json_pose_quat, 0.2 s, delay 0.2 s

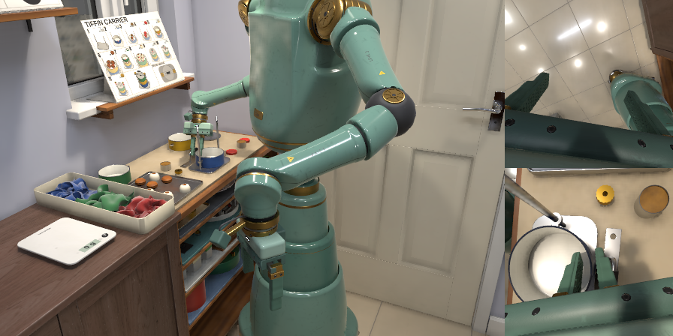R 206 -474 842, 27 37 -89, 82 -58 1, 20. L 383 524 959, 0 0 -100, 0 -100 0, 110. Base. Camera 660 1142 1489, -36 -84 -40, -91 41 -3
{"right": {"position": [0.206, -0.474, 0.842], "rotation": [0.106, -0.862, -0.447, -0.213], "gripper": 0.020}, "left": {"position": [0.383, 0.524, 0.959], "rotation": [0.000, 1.000, 0.000, 0.000], "gripper": 0.110}, "base": [0.000, 0.000, 0.000]}

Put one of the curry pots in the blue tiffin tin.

{"right": {"position": [0.207, -0.487, 0.871], "rotation": [0.095, -0.877, -0.426, -0.203]}}
